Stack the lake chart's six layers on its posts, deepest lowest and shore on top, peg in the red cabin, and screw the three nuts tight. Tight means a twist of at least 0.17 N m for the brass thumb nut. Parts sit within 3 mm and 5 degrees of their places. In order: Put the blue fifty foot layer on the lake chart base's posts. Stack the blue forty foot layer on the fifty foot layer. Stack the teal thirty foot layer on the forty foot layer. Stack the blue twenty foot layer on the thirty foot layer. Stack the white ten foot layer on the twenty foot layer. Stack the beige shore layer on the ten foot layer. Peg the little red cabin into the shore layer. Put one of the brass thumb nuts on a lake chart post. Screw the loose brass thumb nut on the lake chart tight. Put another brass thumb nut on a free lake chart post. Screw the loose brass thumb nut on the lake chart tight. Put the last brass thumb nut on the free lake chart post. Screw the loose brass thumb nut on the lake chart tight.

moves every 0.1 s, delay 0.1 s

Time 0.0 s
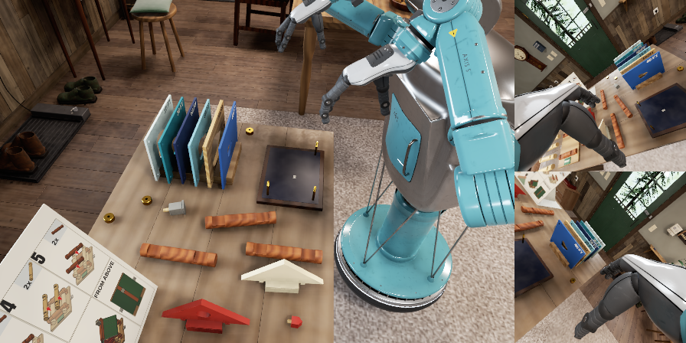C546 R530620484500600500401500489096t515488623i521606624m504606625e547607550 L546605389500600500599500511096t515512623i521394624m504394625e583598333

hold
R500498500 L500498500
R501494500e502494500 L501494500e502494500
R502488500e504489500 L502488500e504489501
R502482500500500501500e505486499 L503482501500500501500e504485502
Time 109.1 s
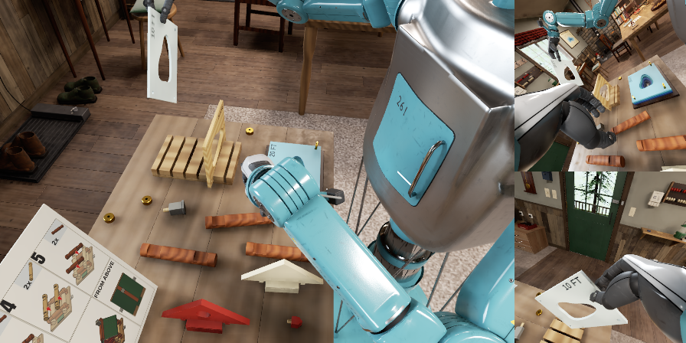C546 R445591465496584446405513527000t516540624i521554626m508554625e527594498 L500631358495598517531518407043t515482624i521424625m504424625e557614283

R550525493477516468500e524511518
R551529493478516469500e534508526
R550530493480514472500e538508526
R547531493483512475500e542504526
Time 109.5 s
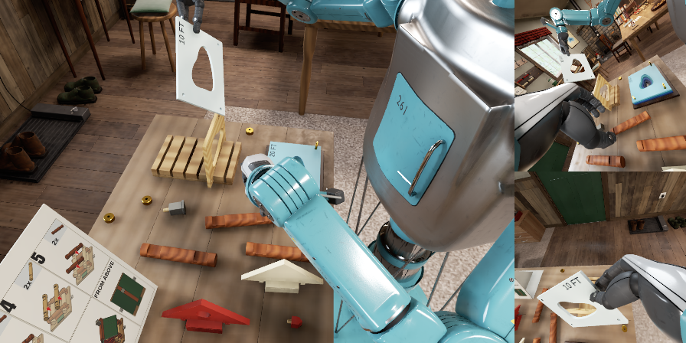C546 R467601460512560421429561535000t516540624i521554626m508554625e540598507 L500631359495598517531518407043t515482624i521424625m504424625e557614283

R544532493485511478500e543502523
R542532493486510480500e540510515
R541532492487509482500e537523505
R545536492486509481500e541535497
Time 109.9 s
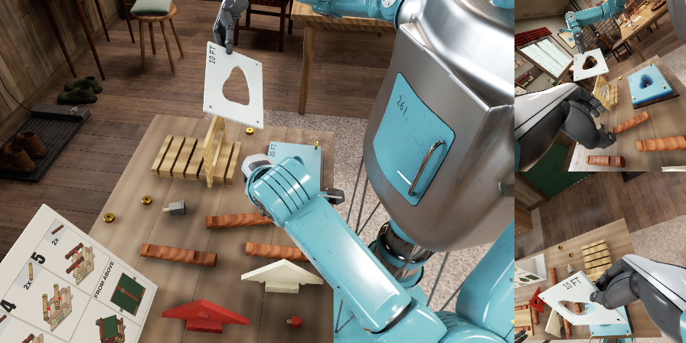C546 R486614457513536408458586528000t516539624i521554626m508554625e558603513 L500631358495598517531518407043t515482624i521424625m504424625e557614283

R551541491485510479500e548542490
R551544491487509481500
R546545492490507485500
R540546492492505489500
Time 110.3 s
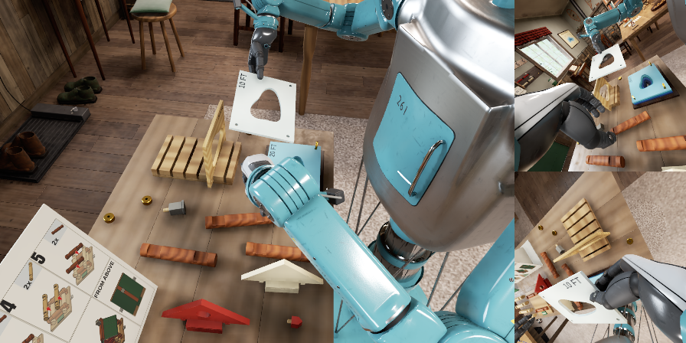C546 R506630452506514401486598513000t516539624i521554626m508554625e579620508 L500631358495598517531518407043t515482624i521424625m504424625e557614283

R537547492494504492500
R531545494496502494500
R523542496497501496500
R513537497499501497500
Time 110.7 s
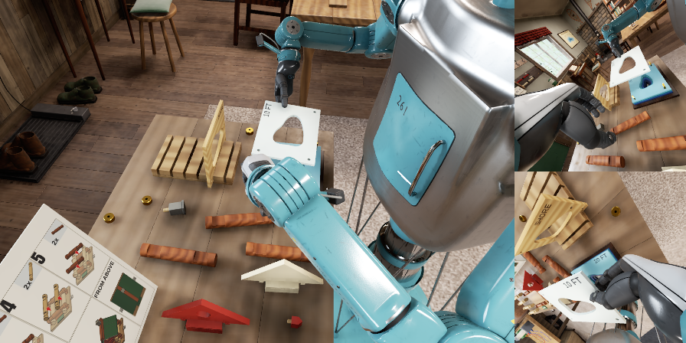C546 R521650449502505400497600505000t516539624i521553626m508554625e595626500 L501631358495598517531518407043t515482624i521424625m504424625e557614283

R506531498
R503519499
R501507500500500500500
hold
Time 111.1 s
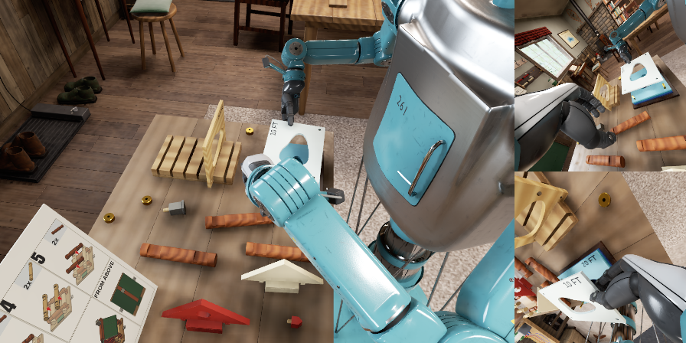C546 R523661449501505400499600505000t516539624i521553626m508554625e597628498 L500631358495598517531518407043t515482624i521424625m504424625e557614283

hold
hold
hold
hold
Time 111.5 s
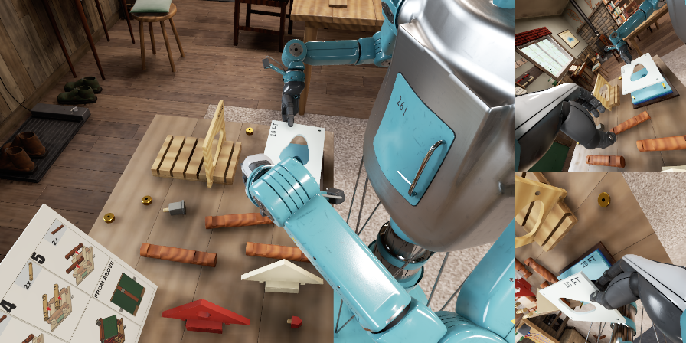C546 R523661449501505400499600505000t516539624i521553626m508554625e597628498 L500631358495598517531518407043t515482624i521424625m504424625e557614283

R499505500500498499500
R498510501501497498500
R498512501502497498500
R499510501502497499500
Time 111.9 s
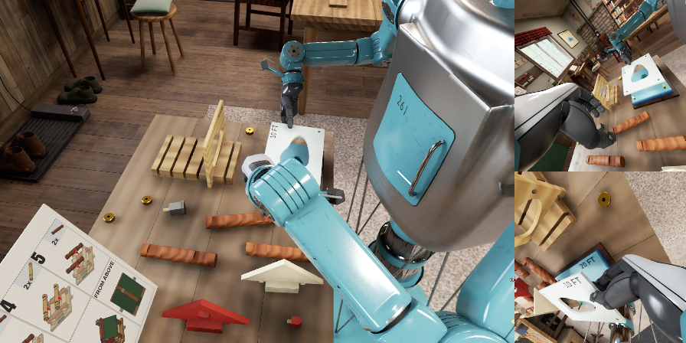C546 R523664449504506400501600506000t516539624i521553626m508554625e594628498 L500631358495598517531518407043t515482624i521424625m504424625e557614283

R500506500
R500502500500499500500
hold
hold
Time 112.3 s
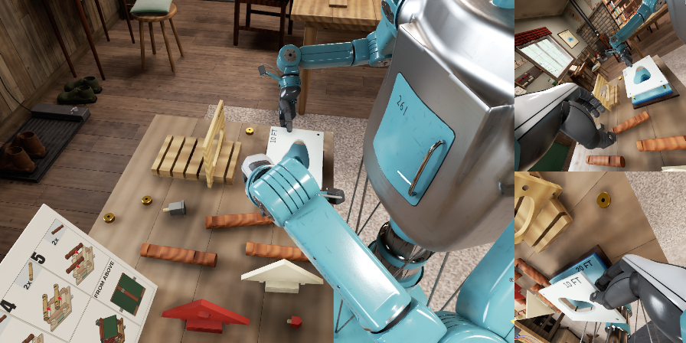C546 R523666449507507400501600507000t516539624i521553626m508554625e592628499 L500631358495598517531518407043t515482624i521424625m504424625e557614283

hold
hold
hold
R501504500
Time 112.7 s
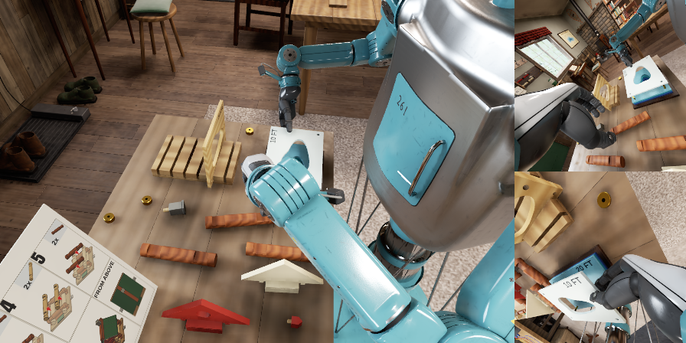C546 R523666449507507400501600508000t516539624i521553626m508554625e592628499 L500631358495598517531518407043t515482624i521424625m504424625e557614283

R501507499
R500509499
R500509500500500499500
hold
